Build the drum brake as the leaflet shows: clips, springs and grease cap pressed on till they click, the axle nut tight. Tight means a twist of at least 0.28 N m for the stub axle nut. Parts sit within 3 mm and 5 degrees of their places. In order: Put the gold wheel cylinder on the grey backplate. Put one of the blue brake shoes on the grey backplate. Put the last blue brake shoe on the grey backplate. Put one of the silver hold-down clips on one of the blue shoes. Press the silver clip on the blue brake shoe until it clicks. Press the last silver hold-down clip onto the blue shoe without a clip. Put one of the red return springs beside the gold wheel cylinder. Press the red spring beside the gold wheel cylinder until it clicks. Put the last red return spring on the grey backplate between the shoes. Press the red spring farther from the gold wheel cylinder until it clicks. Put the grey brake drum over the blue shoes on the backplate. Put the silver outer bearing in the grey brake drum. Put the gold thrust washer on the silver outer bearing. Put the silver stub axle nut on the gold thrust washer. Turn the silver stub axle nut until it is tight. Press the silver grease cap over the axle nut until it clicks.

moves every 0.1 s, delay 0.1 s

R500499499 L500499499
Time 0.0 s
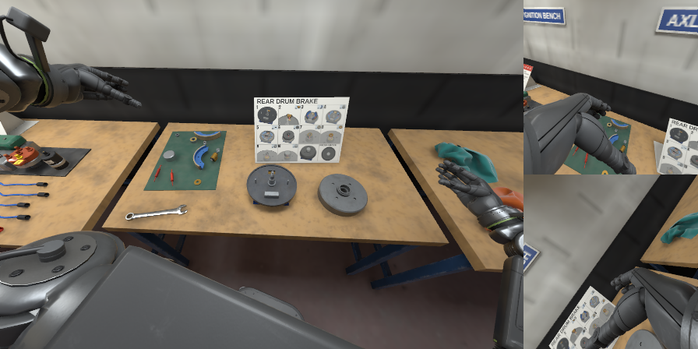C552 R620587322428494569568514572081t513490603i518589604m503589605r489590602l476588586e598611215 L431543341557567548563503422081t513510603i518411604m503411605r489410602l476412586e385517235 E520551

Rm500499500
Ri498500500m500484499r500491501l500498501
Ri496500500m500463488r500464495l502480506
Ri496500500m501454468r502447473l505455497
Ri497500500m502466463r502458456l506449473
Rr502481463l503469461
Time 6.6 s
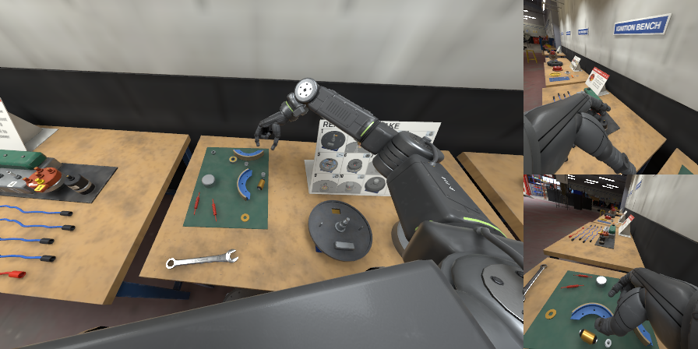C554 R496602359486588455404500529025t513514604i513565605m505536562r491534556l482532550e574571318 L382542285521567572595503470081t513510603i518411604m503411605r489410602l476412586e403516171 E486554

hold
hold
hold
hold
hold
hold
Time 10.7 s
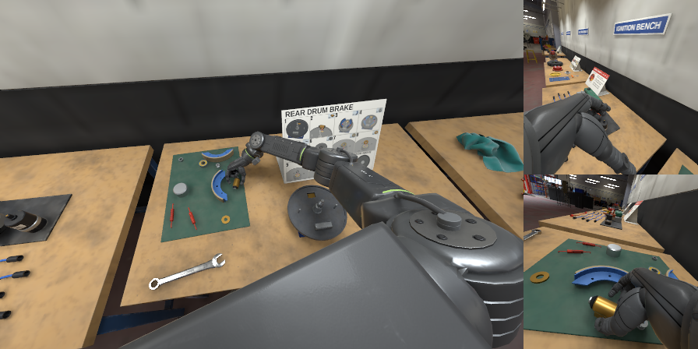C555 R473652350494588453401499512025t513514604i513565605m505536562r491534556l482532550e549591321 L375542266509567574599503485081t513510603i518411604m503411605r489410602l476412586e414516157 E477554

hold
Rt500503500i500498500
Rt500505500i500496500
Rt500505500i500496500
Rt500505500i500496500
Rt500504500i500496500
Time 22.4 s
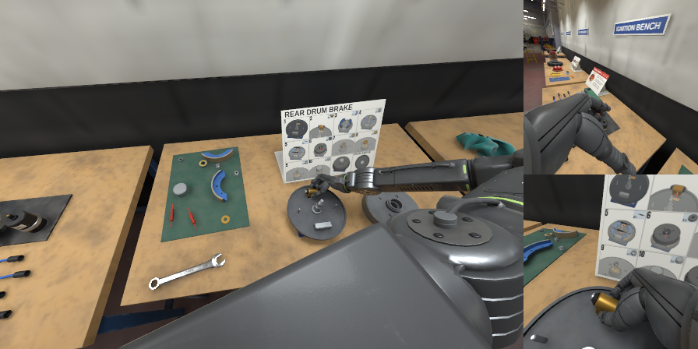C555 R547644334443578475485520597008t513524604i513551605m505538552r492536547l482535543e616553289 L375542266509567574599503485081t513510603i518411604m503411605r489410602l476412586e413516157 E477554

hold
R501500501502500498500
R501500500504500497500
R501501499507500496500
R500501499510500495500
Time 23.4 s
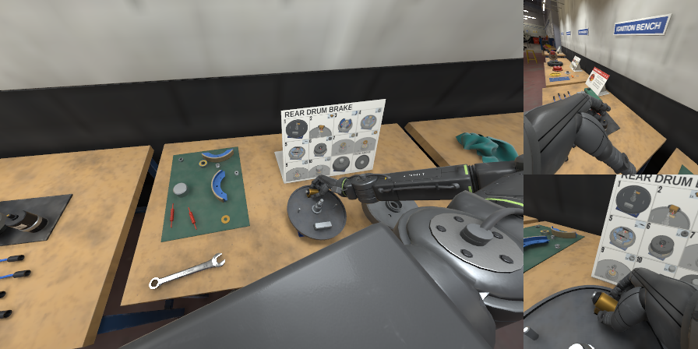C555 R548644334451586489486504599008t514524604i514551605m505538552r492536547l482535543e617553287 L375542266509567574599503485081t513510603i518411604m503411605r489410602l476412586e413516158 E477554

R498502500
R498502500500500500500
hold
hold
hold
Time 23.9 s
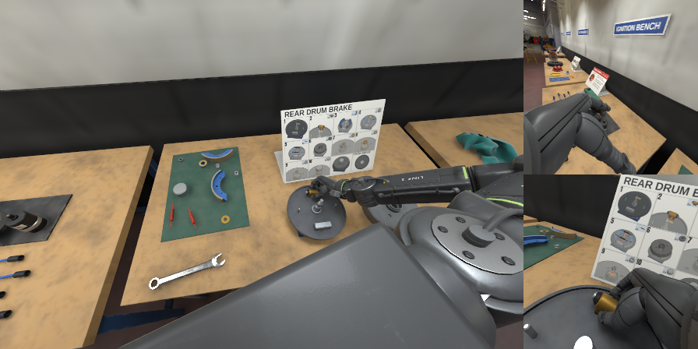C555 R548644334452587493486501599008t513523604i513550605m505538552r492536547l482535543e617554287 L375542266509567574599503485081t513510603i518411604m503411605r489410602l476412586e413516158 E477554

R499500500499499499500t501522492i503483493
R499498500t503529487i505476488
R499497500499499497500t503530487i505475487
R499497500500499496500t503531486i505473486
R499497500500499494500
R499497500501499492500
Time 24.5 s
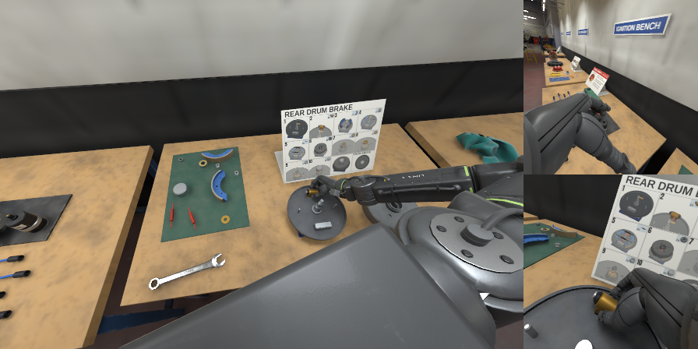C555 R548644333454589491485502599007t513524604i513550605m505538552r492536547l482535543e617553286 L375542266509567574599503485081t513510603i518411604m503411605r489410602l476412586e413516157 E477554

R499498500501500492500
R499499500501500492500
R499500499501500492500
R499500499501500493500
R499500499501500493500
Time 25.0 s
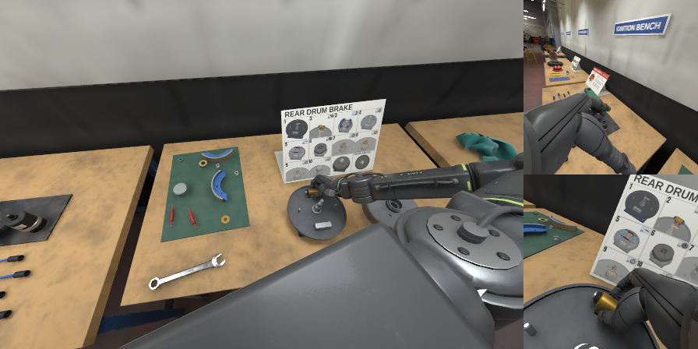C555 R548644333464593492485503599007t513525604i513551605m505538552r492536547l482535543e617553287 L375542266509567574599503485081t513510603i518411604m503411605r489410602l476412586e413516157 E477554

R498500499500500493500
R498501500500500493500
R498501500501500493500
R498501500
R498502500
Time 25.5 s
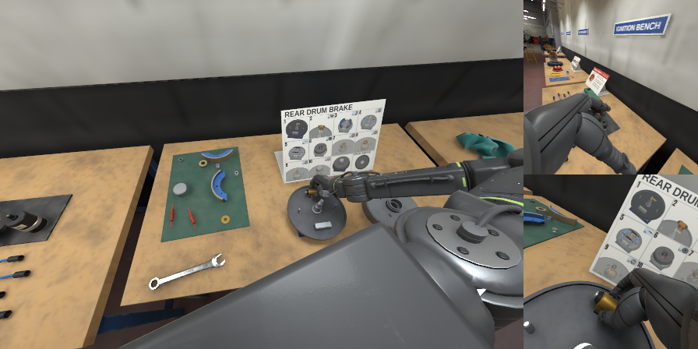C555 R547644333473596493486503599007t513525604i513551605m505538552r492536547l482535543e616554289 L375542266509567574599503485081t513510603i518411604m503411605r489410602l476412586e413516157 E477554

R498502500500500498500
hold
hold
hold
hold
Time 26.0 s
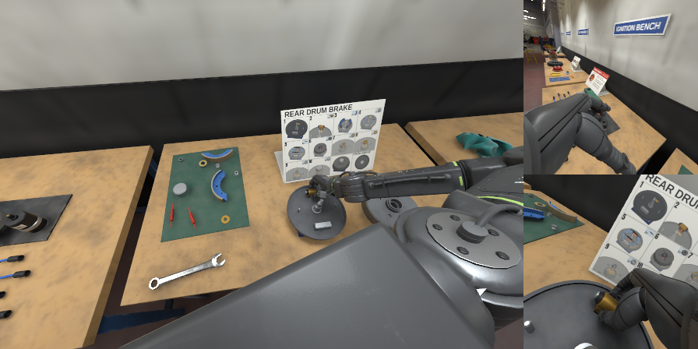C555 R547644333476597494486503599007t513525604i513551605m505538552r492536547l482535543e615554290 L375542266509567574599503485081t513510603i518411604m503411605r489410602l476412586e413516158 E477554

R499500500
R500499500
R501498500
hold
R502499500
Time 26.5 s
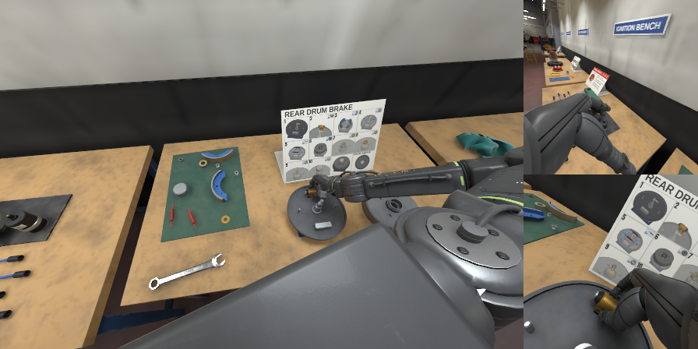C555 R547643333476597493486503599007t513525604i513551605m505538552r492536547l482535543e616554290 L375542266509567574599503485081t513510603i518411604m503411605r489410602l476412586e413516157 E477554

R503500500
R503500500
R503500500
hold
hold
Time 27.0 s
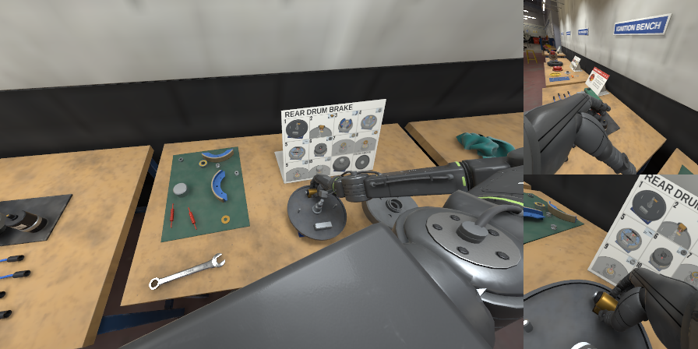C555 R548643333476597493486503599007t513525604i513551605m505538552r492536547l482535543e616554289 L375542266509567574599503485081t513510603i518411604m503411605r489410602l476412586e413516157 E477554

hold
R501500500500500497500
R500500499501500495500
R499501499501500493500
R499501499501500493500
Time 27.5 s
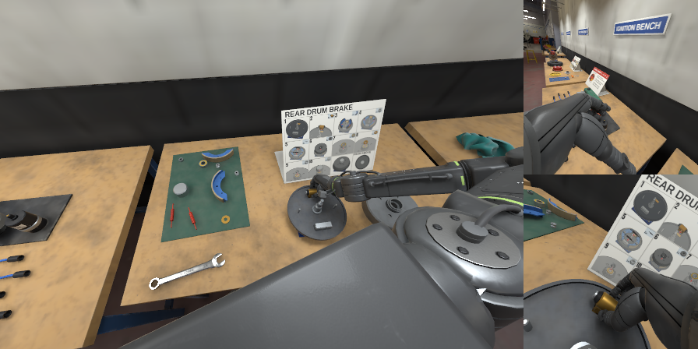C555 R548643333479598494486503599007t514525604i513551605m505538552r492536547l482535543e616554290 L375542266509567574599503485081t513510603i518411604m503411605r489410602l476412586e413516157 E477554

R498501499501500492500
R498500499501500492500
R498500499501500492500
R498500499501500493500
R498501500501500494500
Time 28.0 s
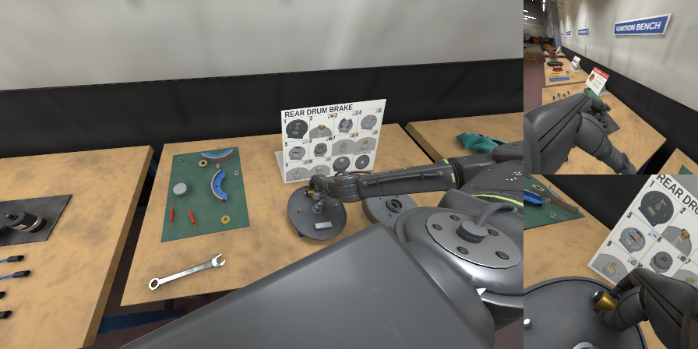C555 R548644333490599495486504599007t514525604i513551605m505538552r492536547l482535543e614555293 L375542266509567574599503485081t513510603i518411604m503411605r489410602l476412586e413516157 E477554

hold
R499501500500500498500
hold
hold
R500500500
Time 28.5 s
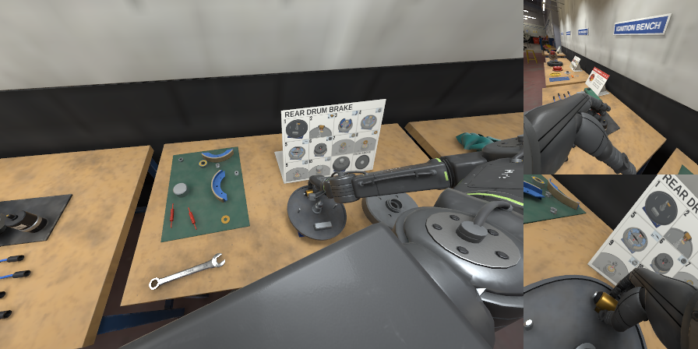C555 R547645333494600495487504599007t513525604i513551605m505538552r492536547l482535543e613557295 L375542266509567574599503485081t513510603i518411604m503411605r489410602l476412586e413516157 E477554

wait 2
R500501500t500516495i502485494
R500502500t501500500i500499500
Rt500499500i500501500
Rt500499499i500502500
R500501499t500500499i500503500
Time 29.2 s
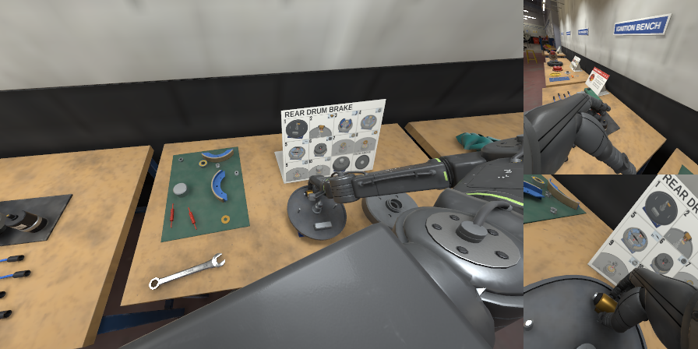C555 R547645333494600496487504599010t513521604i513551605m505538552r492536547l482535543e613557296 L375542266509567574599503485081t513510603i518411604m503411605r489410602l476412586e413516157 E477554

R500499499t500499500i500504501
R500492499t500494500i500512501m500499504r500499503l500499503
R500484500t500492500i500515501
R500476500t500495500i500510500m500500505r500498506l500499505
R500472499i499503500m500500505r500500503
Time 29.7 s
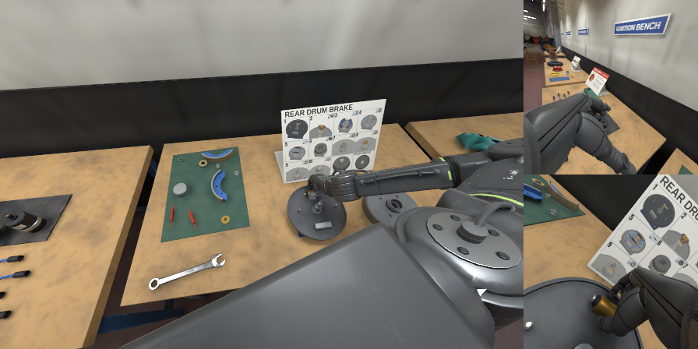C555 R547642333494600495487504599023t513515604i513564605m505537556r492535550l482534545e613556294 L375542266509567574599503485081t513510603i518411604m503411605r489410602l476412586e413516157 E477554

R500473499m500500505r500500503
R500477499m500500504r500500502l500500501
R500485499t500501500i500499500l500500501
hold
R500497500r500500501
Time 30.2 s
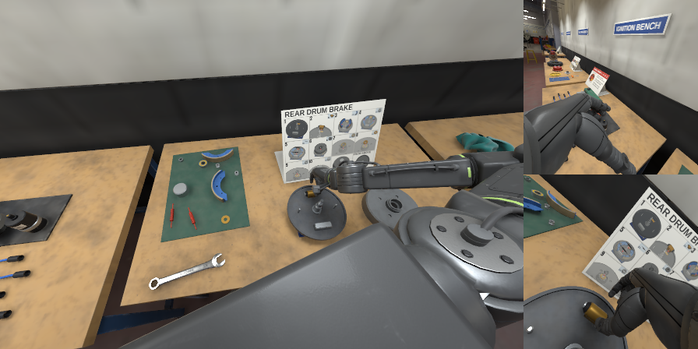C555 R547633333495600495487504599024t513514604i512565605m505537562r492535554l482533549e616553289 L375542266509567574599503485081t513510603i518411604m503411605r489410602l476412586e413516157 E477554

Rr500499501l501499501
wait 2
R500489500
R500478500
R500471499
R500472499
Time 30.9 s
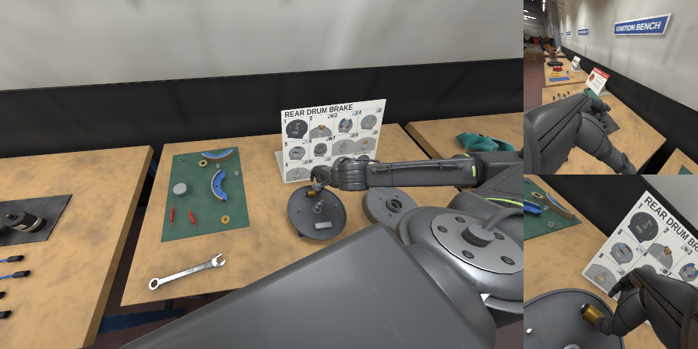C555 R547630333495600495487504599023t513515604i513564605m505537562r492534555l482533550e617552288 L375542266509567574599503485081t513510603i518411604m503411605r489410602l476412586e413516157 E477554

R500481499
R500490499
hold
hold
R500499500
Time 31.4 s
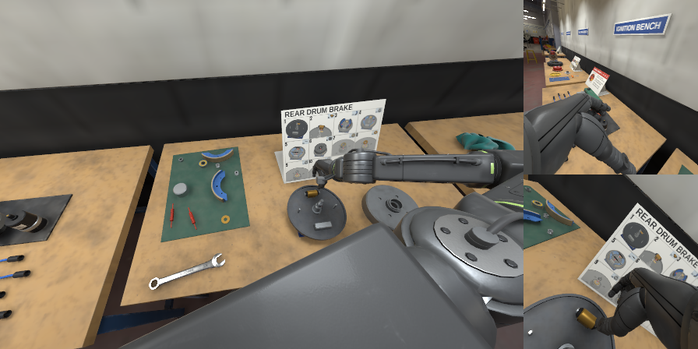C555 R547622333495600495487504599023t513515604i513564605m505537562r492534555l482533550e618550284 L375542266509567574599503485081t513510603i518411604m503411605r489410602l476412586e413516157 E477554

hold
Rt500499501i500501501m500500501
Rt500494501i501507501m500501510
Rt500485501i502515500m499511528
Rt500480499i505518499m499537539
Rt500481498i505516498m500548530
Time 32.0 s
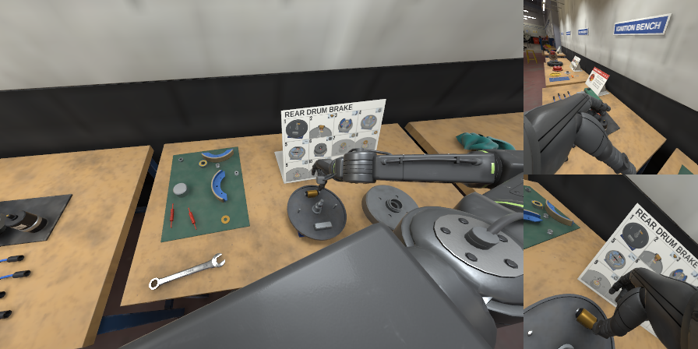C555 R547622333495600495487504599041t513504605i514576606m504541583r492534555l482533550e618550284 L375542266509567574599503485081t513510603i518411604m503411605r489410602l476412586e413516157 E477554

Ri505510498m501539513
Ri503505499m501521502
hold
hold
R489498502500497500500t500505501i500491501m500494499
